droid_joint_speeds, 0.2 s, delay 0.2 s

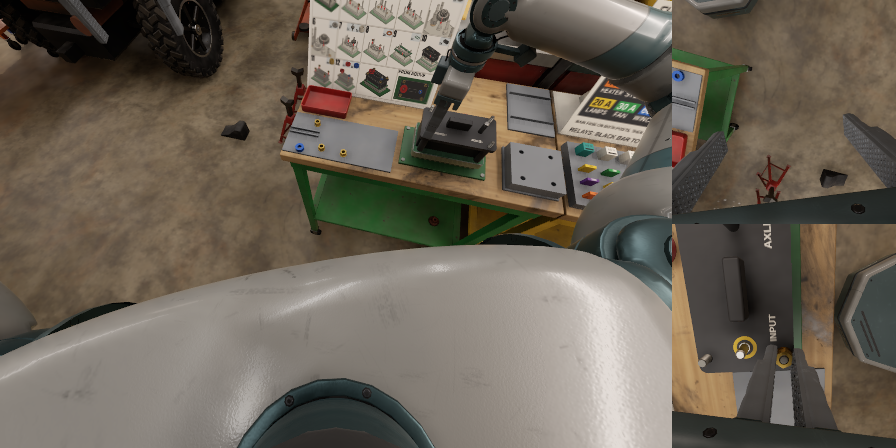R joints 76 61 -72 125 88 -98 8, 486 -318 112, 0 0 -100, -82 57 0, 16. L joints 107 39 -90 85 -77 102 -133, 657 267 294, 0 0 -100, 0 100 0, 128. Torso joints 682. Head -10 69. Camera 110 -11 554, 35 -6 -93, -17 -98 0

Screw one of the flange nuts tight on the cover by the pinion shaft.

[-0.02, 0.00, 0.02, 0.00, 0.00, -0.01, 0.58, 1.00, 0.00, 0.00, 0.00, 0.00, 0.00, 0.00, 0.00, 0.00, 0.000, 0.00, 0.00]
